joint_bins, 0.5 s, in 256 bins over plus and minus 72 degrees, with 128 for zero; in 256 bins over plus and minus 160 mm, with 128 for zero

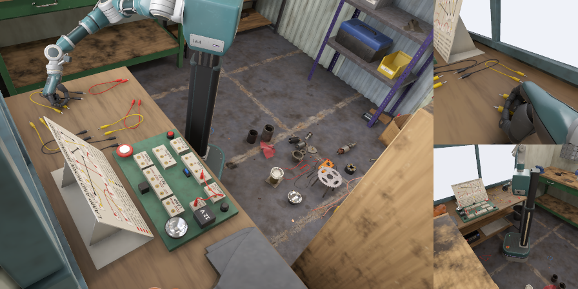R joints 131 127 -146 78 122 -46 -37, 288 -536 785, 15 51 -85, 96 -28 0, 0, tips 19 39 104, 20 51 105, 6 45 66, -10 41 58, -21 41 53. Torso joints 723. Base. Camera 1211 182 1791, -67 -3 -74, -19 97 14

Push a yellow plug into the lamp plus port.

128 128 128 128 128 128 128 1 128 128 128 128 128 128 128 128 128 129 128 129 127 128 129 128 128 128 128
